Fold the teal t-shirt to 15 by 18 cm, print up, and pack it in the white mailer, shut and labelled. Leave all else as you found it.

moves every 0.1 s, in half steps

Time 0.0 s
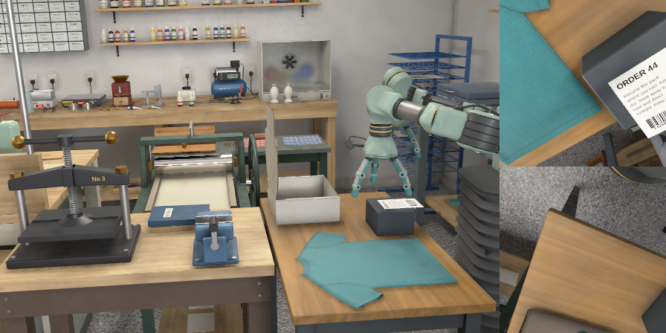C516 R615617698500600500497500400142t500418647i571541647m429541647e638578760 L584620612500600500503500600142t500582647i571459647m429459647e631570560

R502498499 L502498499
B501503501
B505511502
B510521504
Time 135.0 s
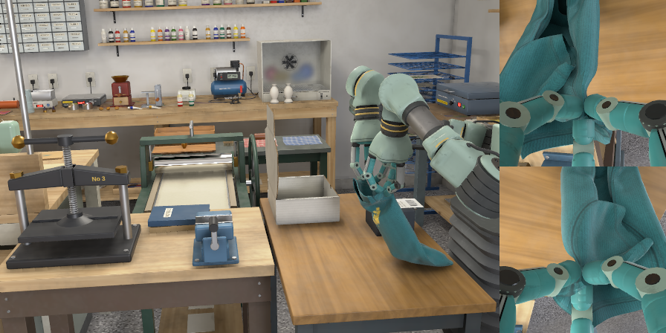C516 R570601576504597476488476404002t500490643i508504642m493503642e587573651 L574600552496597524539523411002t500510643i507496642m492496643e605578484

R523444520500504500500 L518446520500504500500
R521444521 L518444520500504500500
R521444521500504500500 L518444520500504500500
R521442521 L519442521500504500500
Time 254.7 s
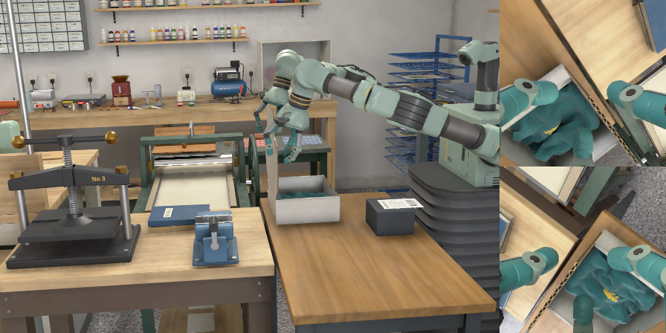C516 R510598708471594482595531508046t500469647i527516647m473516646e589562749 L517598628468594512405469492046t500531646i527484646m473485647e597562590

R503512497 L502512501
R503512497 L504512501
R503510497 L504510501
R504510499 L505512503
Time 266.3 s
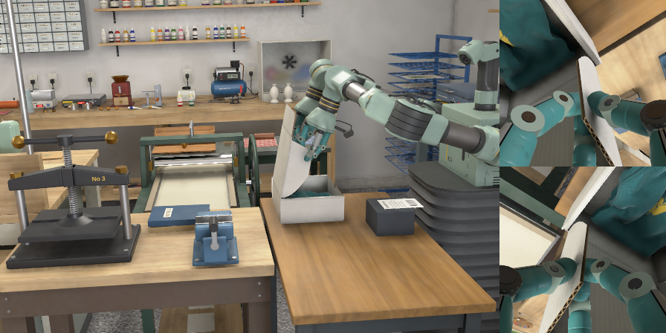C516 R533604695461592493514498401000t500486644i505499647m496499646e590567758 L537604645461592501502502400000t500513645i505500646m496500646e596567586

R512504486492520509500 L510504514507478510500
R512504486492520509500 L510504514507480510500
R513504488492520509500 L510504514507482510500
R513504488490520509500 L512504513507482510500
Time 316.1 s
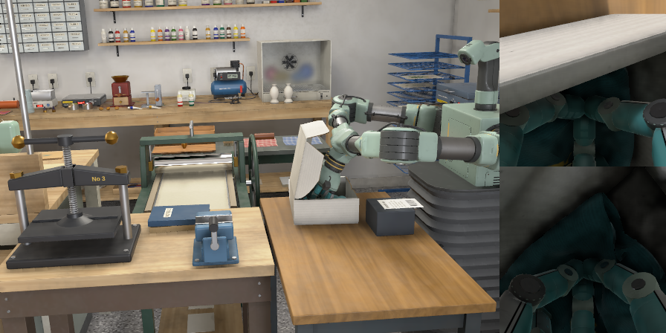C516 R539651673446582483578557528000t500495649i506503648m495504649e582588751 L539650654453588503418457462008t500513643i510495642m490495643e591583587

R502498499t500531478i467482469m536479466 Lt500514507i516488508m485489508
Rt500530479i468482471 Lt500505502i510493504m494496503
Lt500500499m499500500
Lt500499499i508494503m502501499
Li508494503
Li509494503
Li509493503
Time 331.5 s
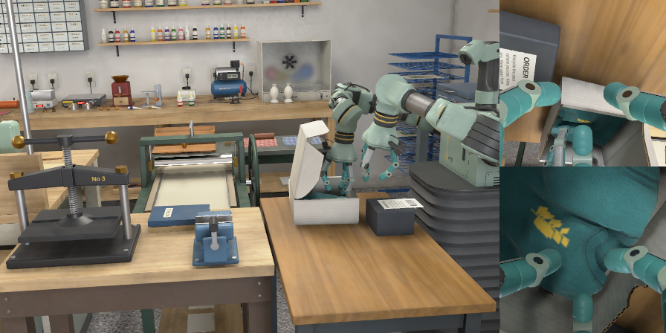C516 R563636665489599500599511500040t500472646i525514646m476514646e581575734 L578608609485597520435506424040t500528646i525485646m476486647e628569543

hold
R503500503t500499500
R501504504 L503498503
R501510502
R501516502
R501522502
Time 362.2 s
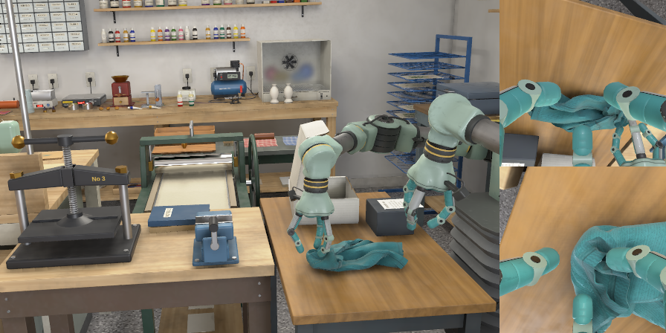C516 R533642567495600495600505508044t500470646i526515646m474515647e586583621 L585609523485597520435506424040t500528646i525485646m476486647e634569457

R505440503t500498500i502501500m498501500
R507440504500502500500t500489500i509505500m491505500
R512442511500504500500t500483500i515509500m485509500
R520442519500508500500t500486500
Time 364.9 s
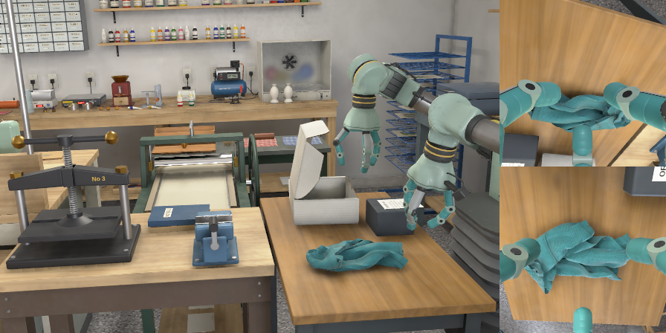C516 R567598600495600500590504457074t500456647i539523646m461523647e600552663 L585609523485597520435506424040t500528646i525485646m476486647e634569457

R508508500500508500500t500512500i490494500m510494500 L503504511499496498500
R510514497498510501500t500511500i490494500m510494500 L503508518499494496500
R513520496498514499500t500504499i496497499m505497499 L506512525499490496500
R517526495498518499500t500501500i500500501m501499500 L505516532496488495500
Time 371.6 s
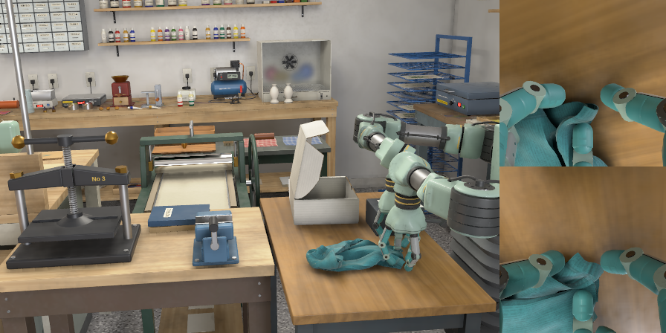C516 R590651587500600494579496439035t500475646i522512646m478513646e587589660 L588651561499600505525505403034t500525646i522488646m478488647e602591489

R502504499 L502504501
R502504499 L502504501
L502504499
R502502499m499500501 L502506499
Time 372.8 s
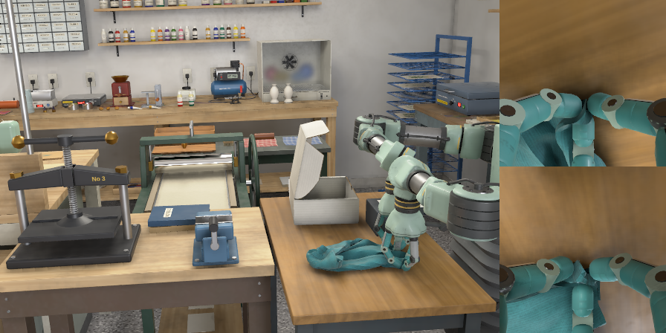C516 R590653586500600494579496439009t500486642i510506641m490506641e587590660 L588653561499600505525505403013t500516643i513493643m488494643e601592489

Rt500505498i493496497m507496497 L502500501t500512505i514491507m484490507
R502502499t500499502i501501502m500501502 Lt500509503i505497502m487492504
Rt500497503i503503503m497502503 Lt500508502
R500504500t500497502i504503503m496503503 Lm491495503
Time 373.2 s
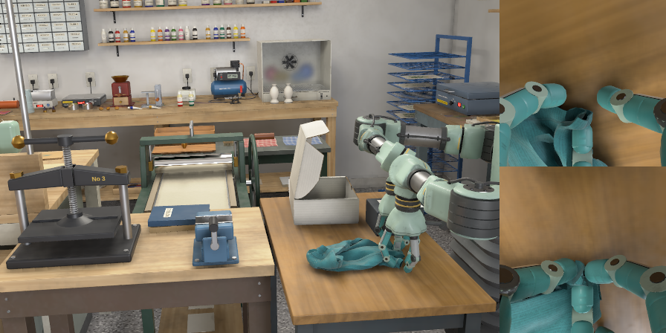C516 R590653587500600494579496439008t500486644i511506642m491505642e587590660 L589653561499600505525506403032t500523646i521488647m479487646e601592489

R500506500t500498502i503502503 Lt500506503
Rt500497502i503502502m496503503 L501504498
R502504499i503502502m495503503 Lt500501502i498501500m499500502
Rt500495502i504502502m494503503 Lt500496499i492505497m507504498
Rt500493503i506503503m492504504 L501504498t500488495i483509492m517510492
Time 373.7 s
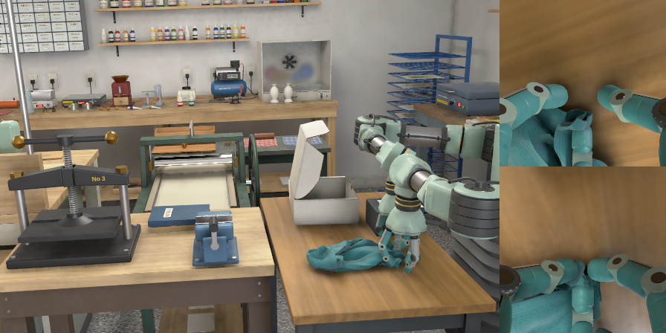C516 R590653587500600494579496439010t500486644i512507644m490506643e587590660 L589653561499600505525505403030t500522647i518490646m479487647e601592489

R500502500t500492503i507504503m492505504 Lt500499500i501500500m503502500
Rm492505504 Lt500504502m497499502
Rt500492503i507505503m491505504 L501500502m492496504
Rt500497501i502501501m495502502 Lt500503502i501499501m496499502
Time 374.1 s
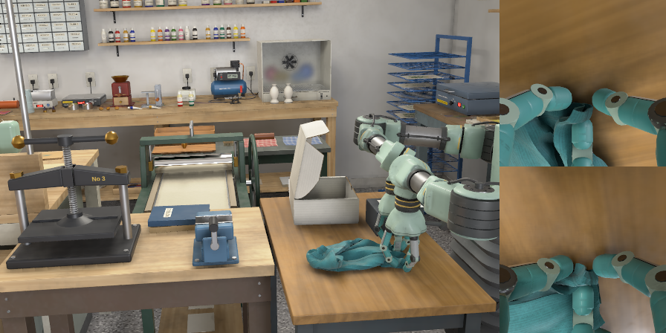C516 R590653586500600494579496439020t500482645i516509646m486509645e587590660 L589653561499600505525505403022t500518645i518490646m484491645e601592489

Rt500497502i502501502m495502503 Lt500498499i494503498m503502499
R502504499t500501500i497499499m501499500 Lt500494497i489506495m509505496
Rt500506498i491495496m507496497 Lt500502501i501499501m498499501
Rt500512495i484491492m514492493 Lt500502503i503498503m497499503
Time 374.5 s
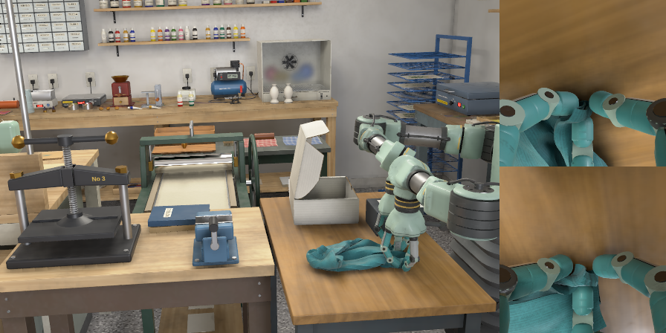C516 R590653586500600494579496439016t500483645i514508645m487508644e587590660 L588653561499600505525505403012t500515644i512494644m489493643e601592489

Rt500518491i479487486m520488487 Lt500498499i495503498m504503498
R502500501t500515492i482490488m518490488 L504502499t500488494i481511488m516509490
R502500501t500510495i487494492m513493492 Lt500486493i479512487m519511489
R502502501t500506498i491497496m509495496 L502500499t500493497i489506494m510505495
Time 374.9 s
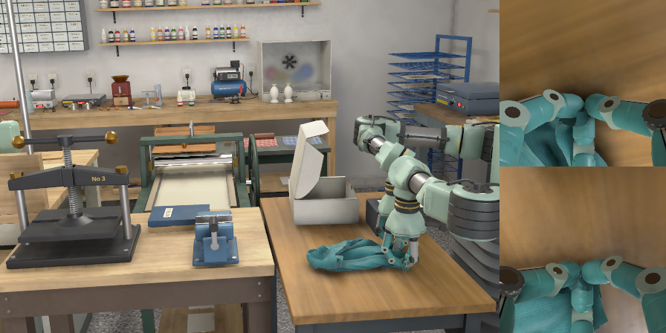C516 R590654586500600494579496439003t500490643i508503642m492504642e587590660 L588654561499600505525505403003t500511643i508496642m492497642e601592489

Rt500503499i495499498m505497498 L502500499t500496499i493503497m507503497
Rt500501500i497500500m503499500 Lt500498500i496501499m504501499
Rt500499501i499501501m501500501 L502502499t500500501i498500500m501500501
R502504501t500498501i501502501m500501501 Lt500502501i500499500m500499501
Rt500498502i501502501m499501502 Lt500502502i500499501m499499502
Rt500499501i500501500m500500501 Lt500503502i500499501
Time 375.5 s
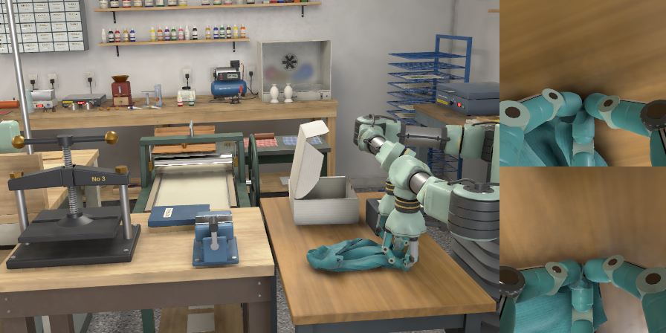C516 R590653586500600494579496439005t500489644i510505644m491505643e587590660 L588653561499600505525505403005t500511644i510495644m492496643e601592489

Rt500501500i496499499m503499500 Li501499501m498498502
Rt500504499i493497497m506497498 Lt500501502i500499502m499499503
R502504501t500511494i484492490m515492491 Lt500500501i496501499m502500500
Rt500519488i476487481m524487482 Lt500490495i484508490m513507492
Rt500519488i476487480m524486481 L502504499t500481489i474514480m524513482
Rt500519488 Lt500479487i473515478m525514480
Ri476487481 L502502501
Lm525514480
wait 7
R501500502500502500500 L502498499
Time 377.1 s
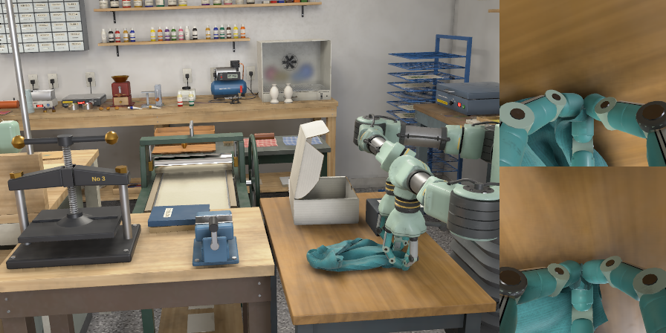C516 R590654586500600494579496439002t500490644i508503643m492504643e587590660 L588653561499600505525505403001t500509644i507497644m493496643e601592489

R501494502500504500500 L501494498
R499486502500506500500 L502486493500502500500
R497476503500508500500 L501476489501502502500
R495466504501512502500 L502466485501504504500
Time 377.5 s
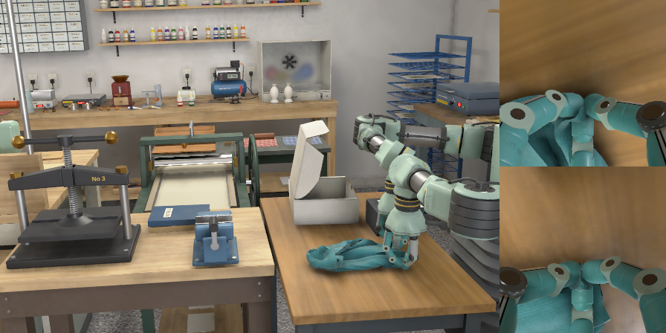C516 R590652587500600494578496437002t500490644i508503643m492504643e587589660 L588652560499600505524505403001t500509644i507497644m493496643e602591488

R493462504501514502500 L503462482
R493460504499516502500 L503458482501504504500
R491458505499516502500 L501458483
R489458503499516502500 L499458482499504504500
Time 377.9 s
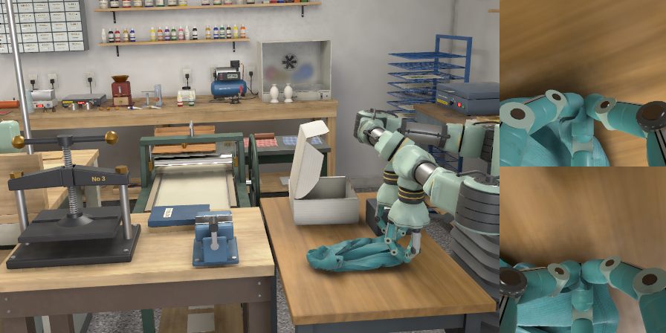C516 R588646587498600494572497430002t500490644i508503643m492504643e588586661 L588645557497600506522507403001t500509644i507497644m493496643e604587485

R487456504497514505500 L496458480499504504500
R484454503498514507500 L494456479500504506500
R483452505498516507500 L489452478500502508500
R480448504497518509500 L485450477498502509500
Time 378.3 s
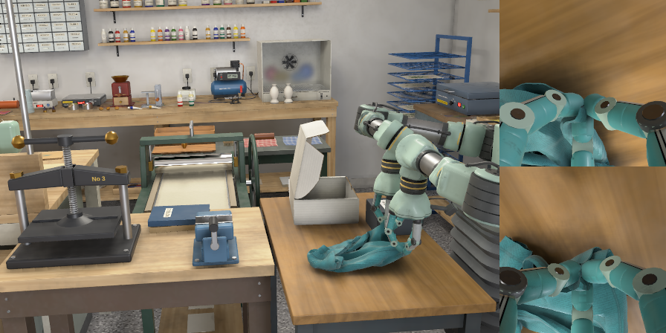C516 R585638588494600493565498424002t500490644i508503643m492504643e589581662 L587638553494600506520507402001t500509644i507497644m493496643e607582482

R476448503497518509500 L480446477499504511500
R474446504497518509500 L478444475499504511500
R472444504497518509500 L476442476501504510500
R472440504497520509500 L475440478499504511500
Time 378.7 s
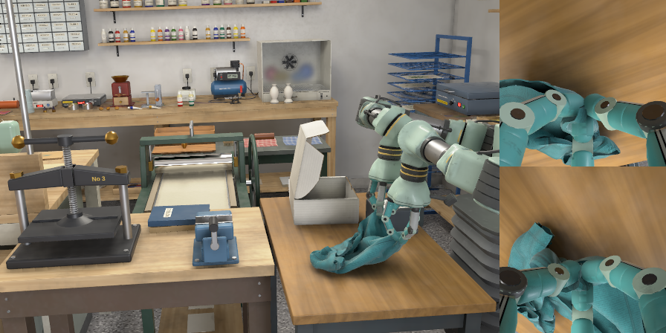C516 R580629588488599492557500418002t500490644i508503643m492504643e591575663 L583629549488599506517508402001t500509644i507497644m493496643e610576479

R470438503497520509500 L473440481500504513500
R470438503496518507500 L472438483500504513500
R470438503496518507500 L474438485500504513500
R471436502495516510500 L474436489500504513500
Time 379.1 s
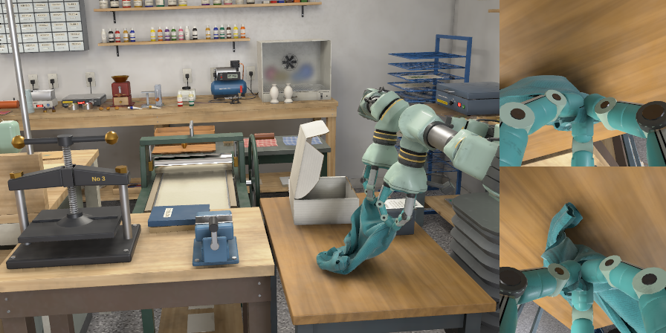C516 R574619589483598491547500412002t500490644i508503643m492504643e593569663 L578619546482598506514509401001t500509644i507497644m493496643e613570477

R471434502493514512500 L472434492500504513500
R469430501494512514500 L470430492500502513500
R467428502494512514500 L470428492500502513500
R466424500493512512500 L469424493498502515500
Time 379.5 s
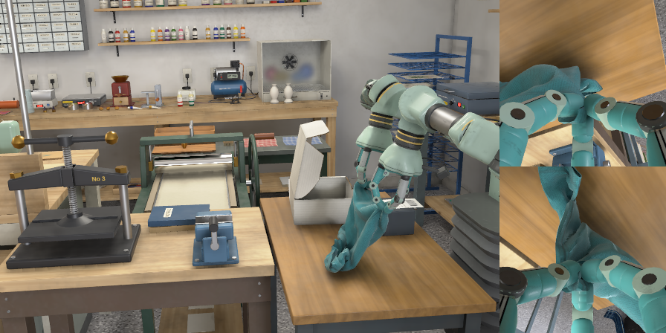C516 R568608589475596489540500408002t500490644i508502643m492504643e595563663 L572607544475596506512510401001t500509644i507497644m493496643e616564477

R466424500493512512500 L467422495498504515500
R466422500495512512500 L465422496498504515500
R466422500495512512500 L463422496500504515500
R466422500495512512500 L465422496500504515500
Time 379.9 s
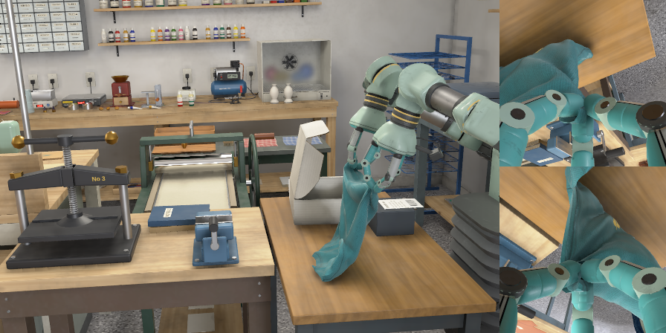C516 R562594588468594488533499406002t500490644i508502643m492504643e598556661 L566594543467594506509510401001t500509644i507497644m493496644e618557480

R466424500493512512500 L465424496500504515500
R468426499495510512500 L468426497498502515500
R470428499495510512500 L468428499498502513500
R470430499495508512500 L470428499498502513500
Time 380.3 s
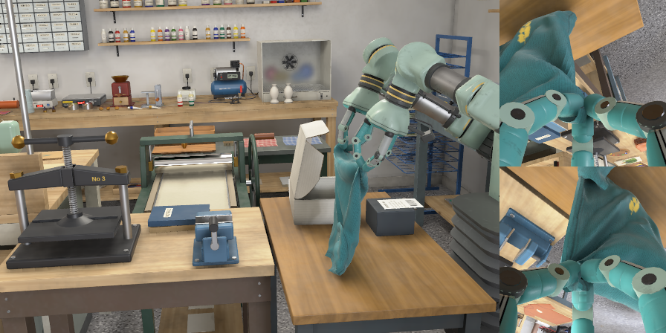C516 R556582588461591487527498404002t500490644i508502643m492504643e600550659 L559582542459591507506510401001t500509644i507497644m493496644e620551483

R470428499496506514500 L470428499500500513500
R470426499498504513500 L470426499500500515500
R470424499498502515500 L470424499500498515500
R470422499498502513500 L470422499498500515500
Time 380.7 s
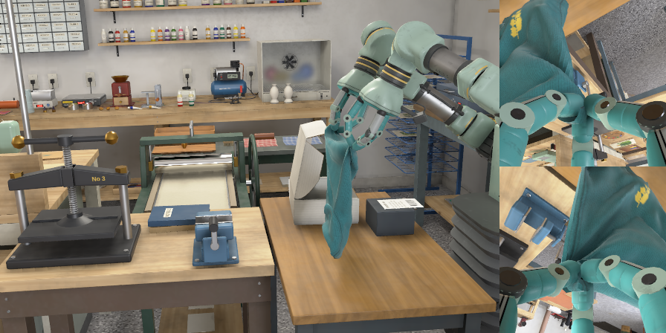C516 R550569587454588487524498403002t500490644i508502643m492504643e603544655 L553569542453588506505510401001t500509644i507497644m493496644e621545487

R470424499496502514500 L470424499498500515500
R471426500498502513500 L471428500500500515500
R473432500498504513500 L473432500500498513500
R477440499499502511500 L477440499499498511500
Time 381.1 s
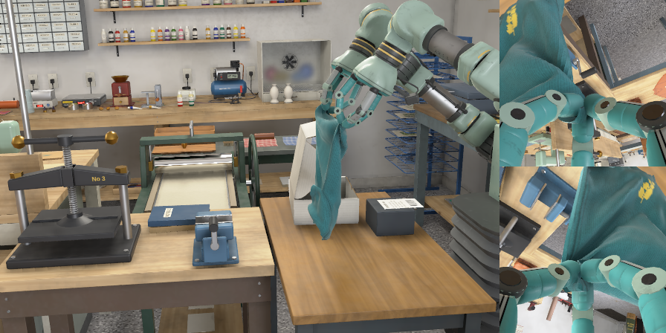C516 R544557587447584486523498403002t500490644i508502643m492504643e606539650 L548557541446584506505510401001t500509644i507497644m493496644e622540492

R481450499498502509500 L483448499499500511500
R487462500498502507500 L487462500
R492472500 L492472500500500506500
hold
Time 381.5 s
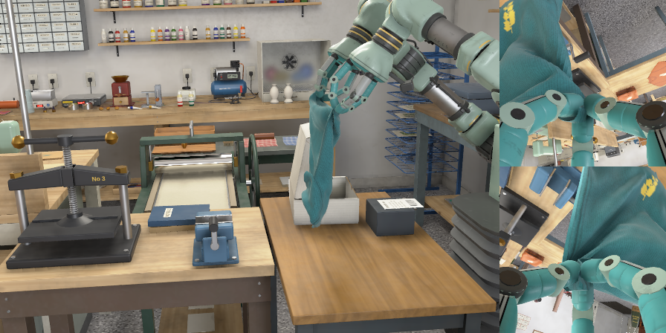C516 R541550587444581486522498403002t500490644i508502643m492504643e608537646 L545550541442581506504510401001t500509644i507497644m493496644e623538496

R501492502501500502500 L500492500
R502496501 L502496501
hold
hold
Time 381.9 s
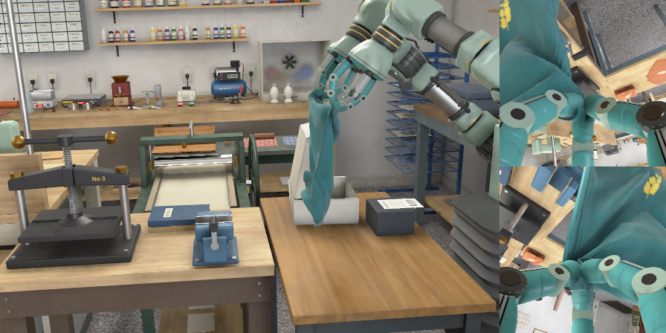C516 R540549587443581486522498403002t500490644i508502643m492504643e608536646 L544549541441581505505510401001t500509644i507497644m493496644e623537496

hold
hold
hold
hold
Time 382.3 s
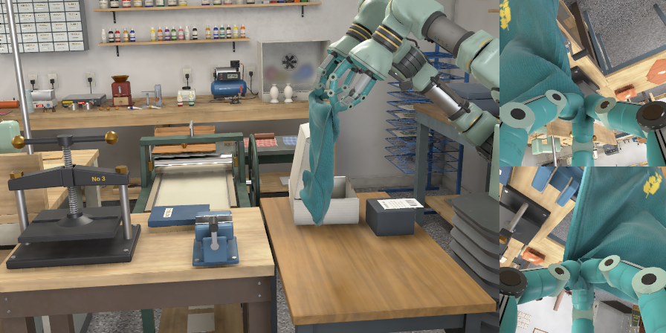C516 R540549587443581486522498403002t500490644i508502643m492504643e608536646 L544549541441581505505510401001t500509644i507497644m493496644e623537497

hold
hold
hold
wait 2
R502498501499500498500 L502498499501500498500
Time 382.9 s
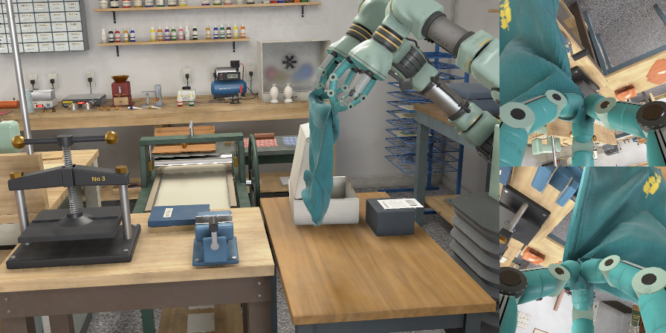C516 R540549587443581486522498403002t500490644i508502643m492504643e608536646 L544549541441581505505510401001t500509644i507497644m493496644e623537497

R503500503 L502500499
R501502504501500496500 L501502498500500494500
R502504506500500494500 L501506496500500492500
R500506506501500489500 L500506494499500490500
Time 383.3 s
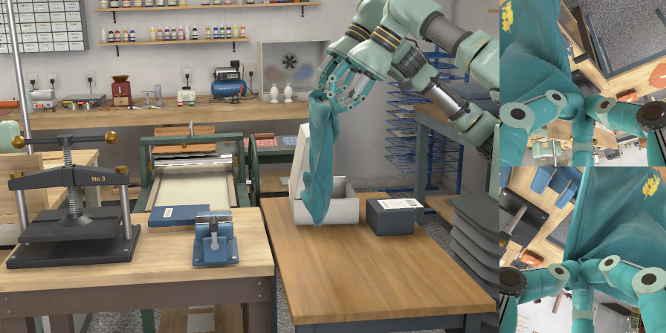C516 R540550587445582486522498403002t500490644i508502643m492504643e608536645 L544550540444583506505510401001t500509644i507497644m493496644e622537497

R500508508500500487500 L500508492501500489500
R498510509500500487500 L500510492500502487500
R499510511500498487500 L500512492500502485500
R498510509500498487500 L500510492500500485500
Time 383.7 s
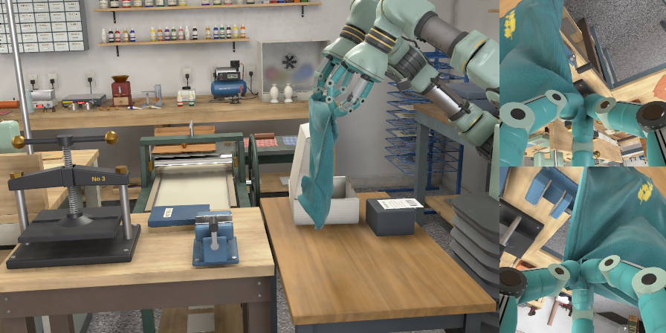C516 R540552588452586486522497403002t500490644i508502643m492504643e607537643 L544552539451587506505510401001t500509644i507497644m493496644e621537499

R499510511500500487500 L502508493500500487500
R500510508500500487500 L502508493501500489500
R500508508501500489500 L502508493501500489500
R502504506502500491500 L500506494500500492500
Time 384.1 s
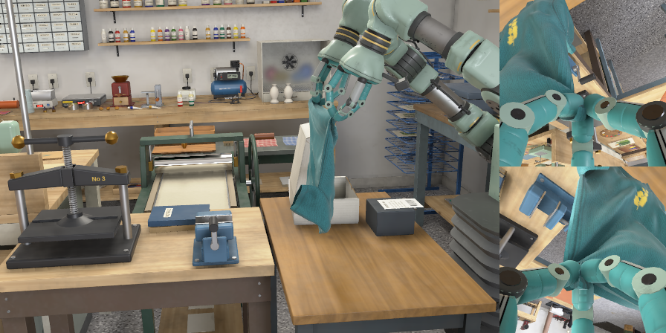C516 R539554590459590486523495403002t500490644i508502643m492504643e607537641 L543554538457590507506510401001t500509644i507497644m493496644e620537502

R502502506 L501502498500500494500
R503500503501500498500 L502500499
hold
hold
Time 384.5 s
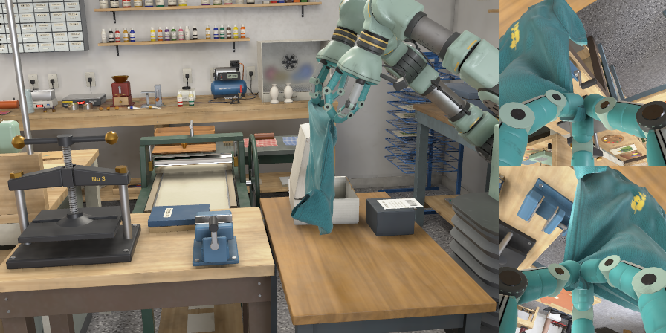C516 R539554590461591487523496403002t500490644i508502643m492504643e607537639 L543555537460591507506510401001t500509644i507497644m493496644e620537503

R502498501
hold
hold
hold
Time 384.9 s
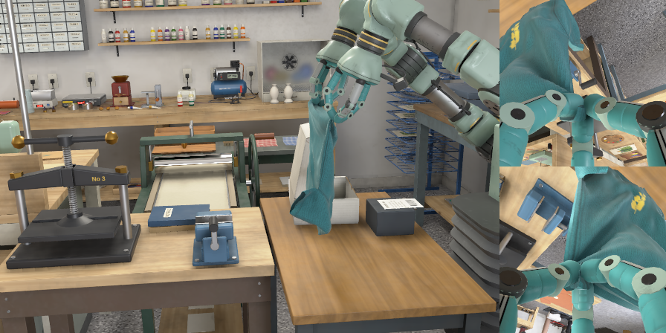C516 R539554590461591487523496403002t500490644i508502643m492504643e607537639 L543555537460591507506510401001t500509644i507497644m493496644e620537503

hold
hold
hold
hold
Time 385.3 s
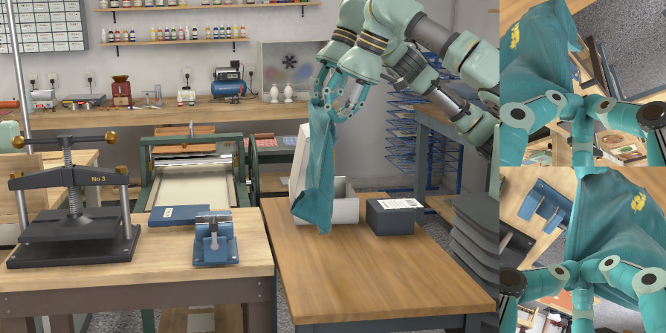C516 R539554590461591487523496403002t500490644i508502643m492504643e607537639 L543555537460591507506510401001t500509644i507497644m493496644e620537503

hold
hold
hold
hold
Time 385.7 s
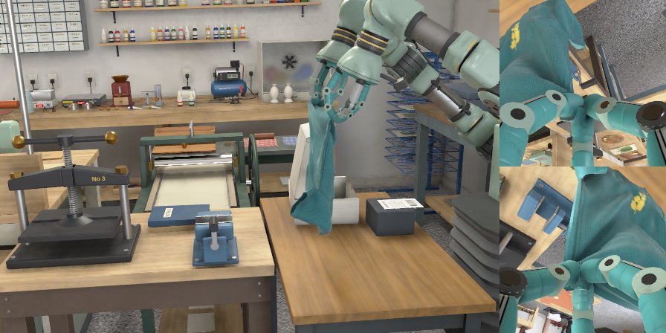C516 R539554590461591487523496403002t500490644i508502643m492504643e607537639 L543555537460591507506510401001t500509644i507497644m493496644e620537503

R501500502 L502500499
R496502501501500502500 L498502499499500502500
R490504501499500504500 L491504497499500504500
R485508498500500508500 L484508496498500509500
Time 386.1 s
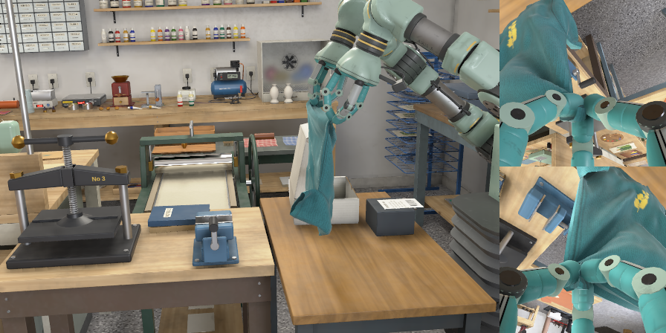C516 R538555590460591487523496403002t500490644i508502643m492504643e606538639 L542555537458591507506510401001t500509644i507497644m493496644e619538503

R479512500499502511500 L478512496499500511500
R475516499500502513500 L474516495499498511500
R470518499500502513500 L471518494500498513500
R470520497500500513500 L471518494498498513500
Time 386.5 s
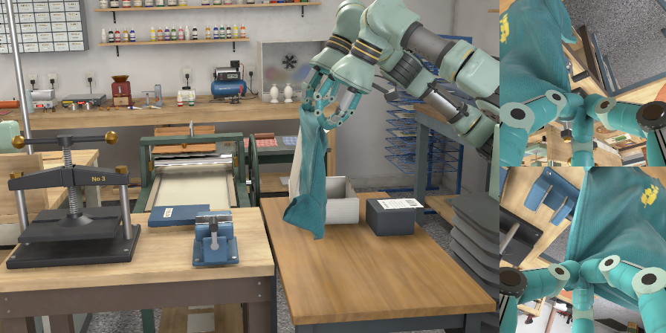C516 R532558589453588487522497403001t500491644i508502643m492505643e604540641 L537558536452588506506510401001t500509644i507497644m493496644e618541501

R470522499500500515500 L471522494498500515500
R472524498500500515500 L473524494496500516500
R475526499500502515500 L475526495498500515500
R479526500500502515500 L480526496498500515500
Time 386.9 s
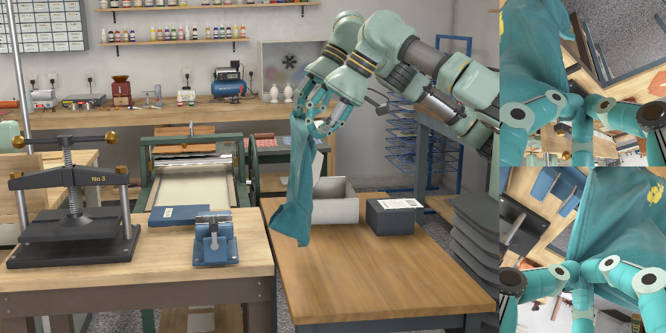C516 R527563589446583487522499402001t500491644i508502643m492505643e601544643 L531563534445583504505508400001t500509644i507497644m493496644e616545497

R485528500500502513500 L484526496498498513500
R490528501499502511500 L491528498497498511500
R498532501500500506500 L498530501499500504500
R504536501502498499500 L506534500500500500500
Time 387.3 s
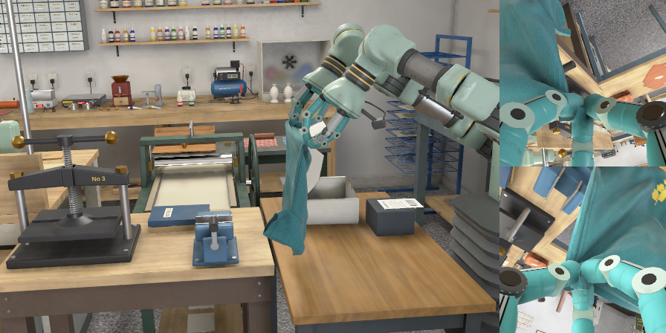C516 R525568588441580487522500402001t500491644i508502643m492505643e599548647 L529568534441580503505508400001t500509644i507497644m493496644e615549493

R511540503503498495500 L511540501501500496500
R516546504502498491500 L516544499500500494500
R520548502502498491500 L519548501500500492500
R521548502502498491500 L521550502499502490500
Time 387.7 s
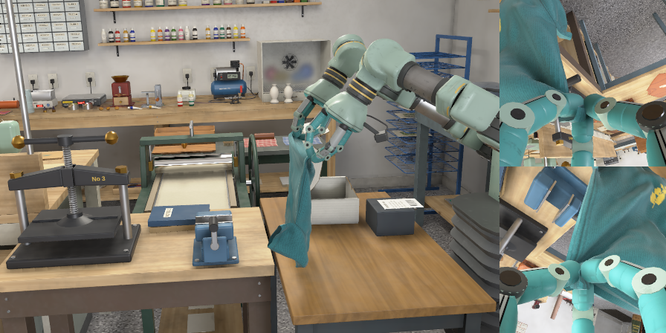C516 R527576589445583488523501403001t500491644i508502643m492505643e598551650 L532576534444583503506508400001t500509644i507497644m493496644e614552489

R526548503502498491500 L526548503499502490500
R530546503503498489500 L530546503500502487500
R537544504502498487500 L537544504500502487500
R541544504504498486500 L542544502498502486500
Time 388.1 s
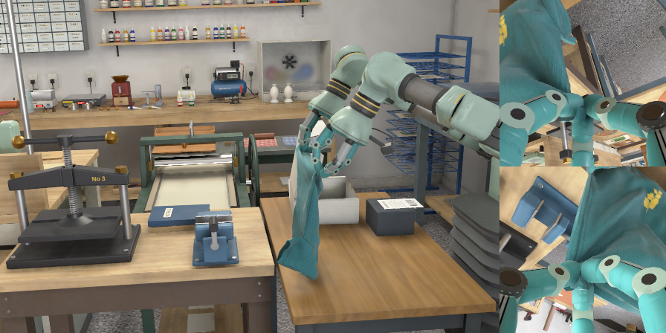C516 R532585589451586488524500403001t500491644i508502643m492505643e596554653 L537585535450586504505507400001t500509644i507497644m493496644e614556486

R548544506504498484500 L549544502497502484500
R552544505506496484500 L553544503497502482500
R556544504506496484500 L556544504499502482500
R556544504506496484500 L557544504499502482500
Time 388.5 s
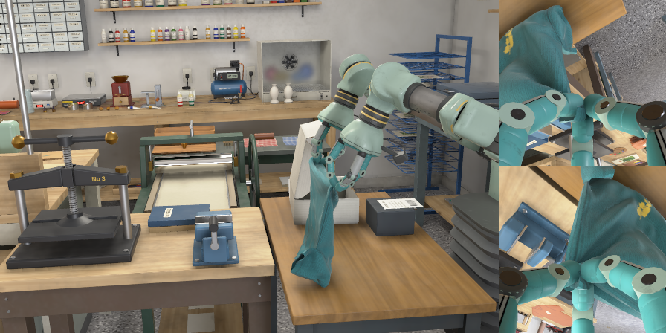C516 R541593590459591490526501404001t500491644i508502643m492505643e596557656 L545593535459591503505506400001t500509644i507497644m493496644e615558483

R556544504504496484500 L556546504499502484500
R556546504503496482500 L556546504497502484500
R556548506504496484500 L556546504497504484500
R556548504504496484500 L554546505497504484500
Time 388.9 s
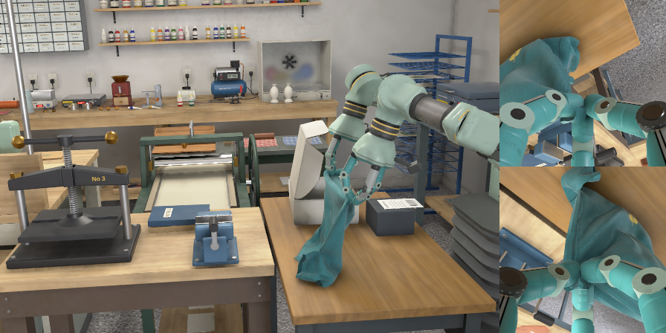C516 R550602591468594491529501404001t500491644i508502643m492505643e595560659 L555602536467594503503504400001t500509644i507497644m493496643e616560480

R556548504504496486500 L556550504499504484500
R556550504504494484500 L556550504500504485500
R556550506504494484500 L557552504500504485500
R558552505504494484500 L557552504498506486500
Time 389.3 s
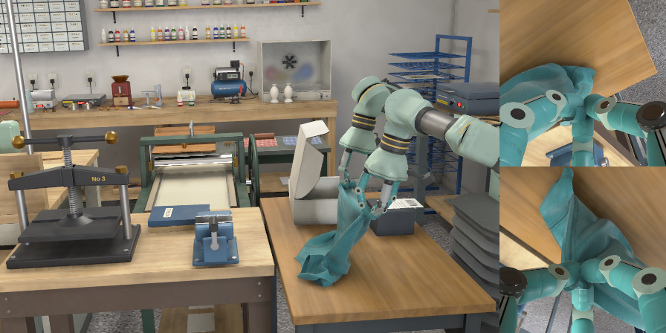C516 R560611591477597493532500405001t500491644i508502643m492504643e594564662 L564611537476597503501504400001t500509644i507497644m493496643e616564477

R558552505504494486500 L557552504498506486500
R557552504502494487500 L557550504498504486500e500520487
R556550504502496487500 L557548504500504485500
R556548504503496489500 L556546504498504488500
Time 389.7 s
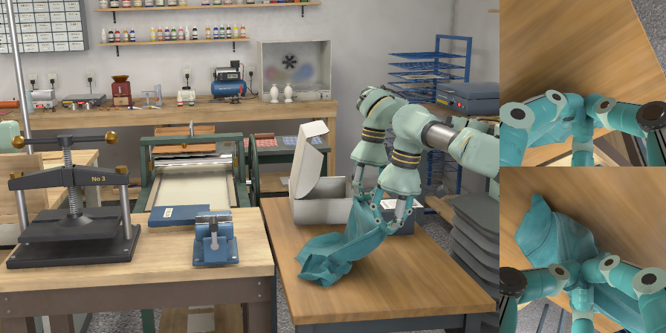C516 R570620592485599494535499406001t500491644i508502643m492504643e593569664 L574620537484599503499503400001t500509644i507497644m493496643e616568474

R554546505503496489500 L554546505498504488500
R554544505503496489500 L551544503498504488500
R551542503503496489500 L551542503499504490500
R551540503502496491500 L551540503500504492500
